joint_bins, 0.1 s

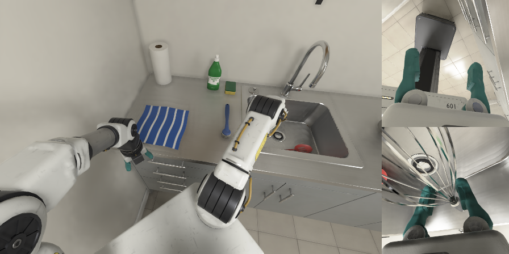R joints 67 65 -12 69 23 22 -20, 223 -750 873, 12 -41 -90, 94 35 -4, 29. L joints -37 12 2 117 0 51 39, 338 -47 1043, 0 0 -100, 0 -100 0, 72. Torso joints 702. Camera 3 -47 1598, 51 -35 -79, -57 -82 0

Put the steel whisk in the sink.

129 139 130 120 129 125 128 70 128 128 128 128 128 128 128 255 128
